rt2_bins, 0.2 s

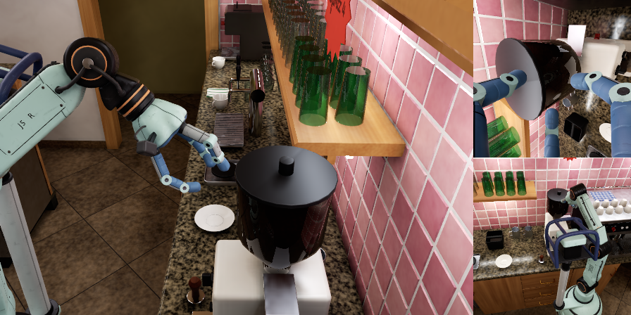R 427 87 619, 67 -8 -74, -63 45 -63, 56, tips 0 -42 146, 29 16 146, -29 16 146. Camera 478 -467 1011, 0 84 -55, 100 1 1

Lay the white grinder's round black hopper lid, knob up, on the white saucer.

0 150 133 141 106 111 156 188 128 133 128 127 128 129 129 128 129
